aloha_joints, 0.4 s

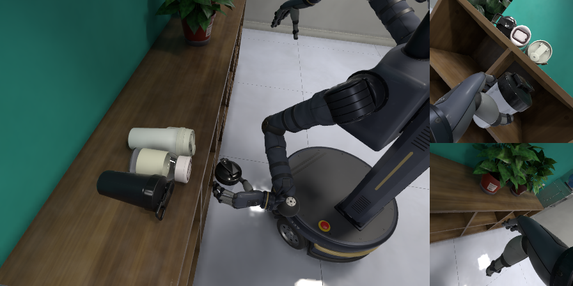R joints 113 12 -81 100 -102 98 -94, 481 46 810, 0 0 -100, 100 0 0, 96, tips 15 -12 123, 21 106 124, 4 106 125, -13 107 122, -28 104 102. L joints 40 -1 145 117 67 -107 -16, 204 512 508, 99 7 -9, 6 -99 -12, 68, tips 16 -6 124, 21 -89 125, 4 -89 125, -12 -90 121, -27 -89 109. Torso joints 318. Camera -153 859 1247, 52 -42 -75, -58 -81 5
[0.703, -0.021, 2.528, 2.048, 1.162, -1.873, -0.288, 0.71, 0.016, -0.006, 0.124, 0.021, -0.089, 0.125, 0.004, -0.089, 0.125, -0.012, -0.090, 0.121, -0.027, -0.089, 0.109, 1.973, 0.210, -1.413, 1.751, -1.788, 1.715, -1.634, 1.00, 0.015, -0.012, 0.123, 0.021, 0.106, 0.124, 0.004, 0.106, 0.125, -0.013, 0.107, 0.122, -0.028, 0.104, 0.102, 0.318]

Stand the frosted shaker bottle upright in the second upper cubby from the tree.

[0.768, -0.018, 2.559, 1.966, 1.022, -1.808, -0.366, 0.55, 0.016, -0.039, 0.119, 0.021, -0.070, 0.124, 0.004, -0.079, 0.124, -0.013, -0.085, 0.121, -0.027, -0.088, 0.110, 1.973, 0.210, -1.413, 1.752, -1.788, 1.715, -1.634, 1.00, 0.015, -0.012, 0.123, 0.021, 0.106, 0.124, 0.004, 0.106, 0.125, -0.013, 0.107, 0.122, -0.028, 0.104, 0.102, 0.319]
